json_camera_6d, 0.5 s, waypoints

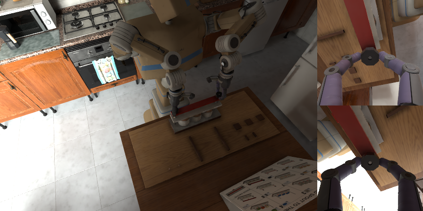R 85 22 915, 7 57 82, -18 81 -55, 30, tips 0 -24 147, 0 23 147. L 324 -61 951, 7 57 82, -12 -81 57, 30, tips 0 23 146, 0 -23 147. Base. Camera 963, -7 -57 -82
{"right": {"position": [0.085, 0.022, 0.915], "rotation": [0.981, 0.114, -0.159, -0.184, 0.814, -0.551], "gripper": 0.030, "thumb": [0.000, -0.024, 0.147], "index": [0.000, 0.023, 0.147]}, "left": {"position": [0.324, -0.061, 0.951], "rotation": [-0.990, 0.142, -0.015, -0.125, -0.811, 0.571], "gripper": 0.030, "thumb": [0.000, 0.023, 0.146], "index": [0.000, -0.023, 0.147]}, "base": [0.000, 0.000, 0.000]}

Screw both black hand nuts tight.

{"right": {"position": [0.086, 0.023, 0.914], "rotation": [0.954, 0.199, -0.224, -0.290, 0.795, -0.532], "gripper": 0.012, "thumb": [0.000, 0.001, 0.135], "index": [0.000, -0.010, 0.131]}, "left": {"position": [0.324, -0.061, 0.950], "rotation": [-0.998, 0.049, 0.050, -0.012, -0.823, 0.568], "gripper": 0.012, "thumb": [0.000, -0.002, 0.135], "index": [0.000, 0.013, 0.128]}, "base": [0.000, 0.000, 0.000]}
